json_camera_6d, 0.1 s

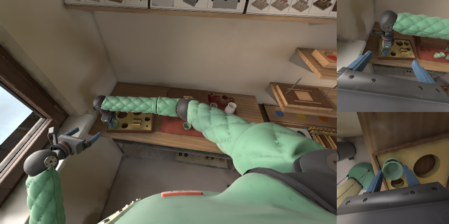R -387 74 946, 0 61 79, 2 -79 61, 55. L -393 100 652, 19 -36 91, 98 18 -13, 110. Base. Head -13 52. Camera 865, 0 -61 -79
{"right": {"position": [-0.387, 0.074, 0.946], "rotation": [-1.000, -0.020, 0.014, 0.024, -0.793, 0.608], "gripper": 0.055}, "left": {"position": [-0.393, 0.100, 0.652], "rotation": [0.114, -0.916, -0.384, 0.975, 0.177, -0.132], "gripper": 0.110}, "base": [0.000, 0.000, 0.000], "head": [-0.226, 0.909]}

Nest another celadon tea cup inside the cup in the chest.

{"right": {"position": [-0.387, 0.075, 0.948], "rotation": [-1.000, -0.020, 0.013, 0.024, -0.794, 0.608], "gripper": 0.051}, "left": {"position": [-0.393, 0.100, 0.652], "rotation": [0.114, -0.916, -0.384, 0.975, 0.177, -0.132], "gripper": 0.110}, "base": [0.000, 0.000, 0.000], "head": [-0.224, 0.908]}
